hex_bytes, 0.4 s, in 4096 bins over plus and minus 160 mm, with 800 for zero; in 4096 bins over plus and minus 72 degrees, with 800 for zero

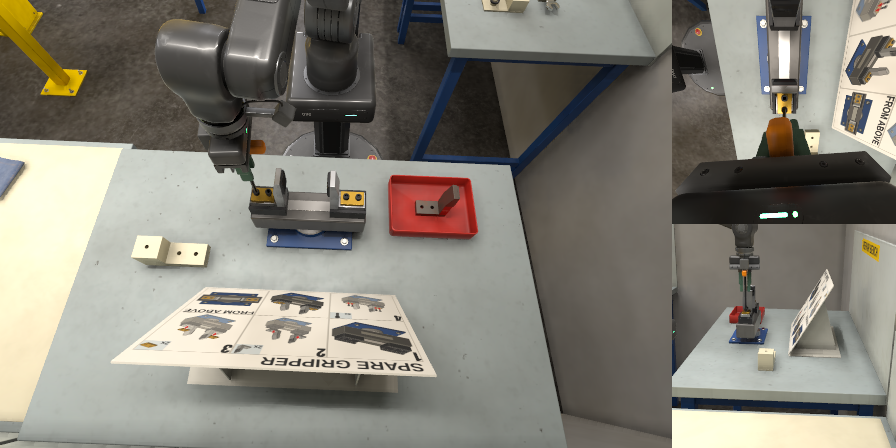R -151 494 315, 0 100 -1, 5 -1 -100, 17. Camera 719, 2 92 39, 100 -2 0

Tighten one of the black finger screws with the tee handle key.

8128158037FB7FDDB5FF5
